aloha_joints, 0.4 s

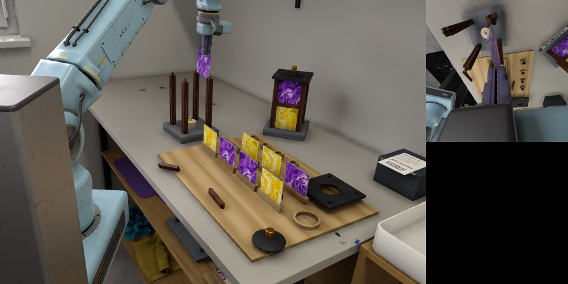R joints 24 48 2 51 -25 93 -84, 675 -248 279, 7 5 -100, 55 -83 0, 1. Torso joints 593. Base. Camera -494 -298 504, 91 1 -42, 3 -100 3
[0.421, 0.843, 0.039, 0.894, -0.443, 1.623, -1.472, 0.01, 0.593, 0.000, 0.000, 0.000]

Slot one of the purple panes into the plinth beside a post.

[0.423, 0.842, 0.041, 0.915, -0.433, 1.597, -1.462, 0.01, 0.593, 0.000, 0.000, 0.000]
